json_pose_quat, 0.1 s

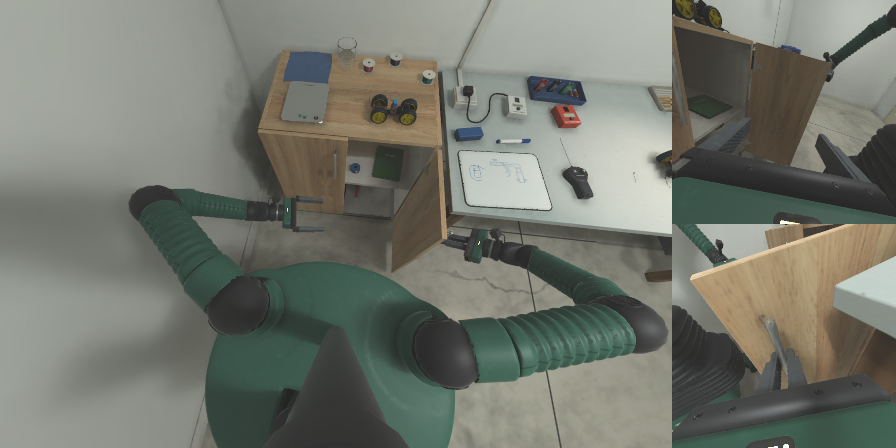R 422 -327 672, 24 80 -54, 96 -29 0, 12. L 420 142 682, 25 -93 -27, -96 -27 2, 110. Base. Camera 87 11 1493, 35 7 -93, 20 -98 0
{"right": {"position": [0.422, -0.327, 0.672], "rotation": [0.285, -0.705, -0.523, -0.385], "gripper": 0.012}, "left": {"position": [0.420, 0.142, 0.682], "rotation": [0.373, 0.638, -0.478, 0.476], "gripper": 0.110}, "base": [0.000, 0.000, 0.000]}

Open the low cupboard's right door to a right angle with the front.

{"right": {"position": [0.422, -0.327, 0.671], "rotation": [0.285, -0.706, -0.522, -0.385], "gripper": 0.034}}
